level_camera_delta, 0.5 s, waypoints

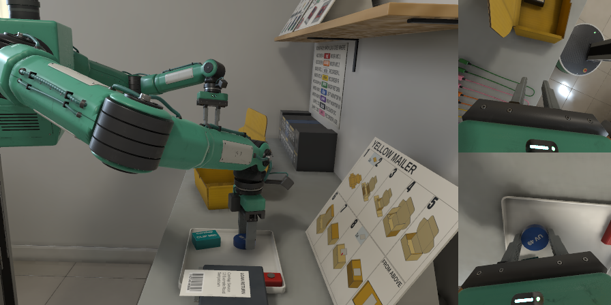R 55 434 850, 0 100 1, 25 1 -97, 52. L -60 271 1436, -2 96 -27, -96 -9 -25, 30. Base. Camera 457, 1 25 97, 100 -3 0

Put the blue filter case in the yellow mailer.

R498444515499500499490 L500500500
